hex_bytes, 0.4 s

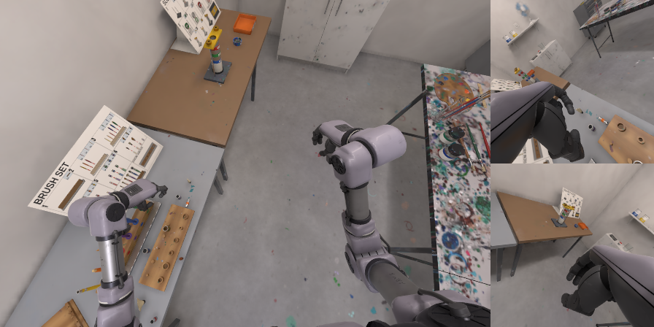R 237 565 288, -1 100 0, -24 0 97, 24, tips 15 27 124, 22 66 125, 5 66 125, -11 40 66, -27 38 60. L -319 713 153, 0 100 0, -61 0 -79, 16, tips 15 -23 109, 23 -65 110, 5 -43 75, -11 -40 66, -27 -38 60. Base. Head -14 68. Camera 1685, 0 93 38, 100 0 0

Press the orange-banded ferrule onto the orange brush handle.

800800800800800800C0280080080080080080080080080080080080080080080088972AA858057F9B91DE68007EF800800800800800800800800800800800800800800800800800800
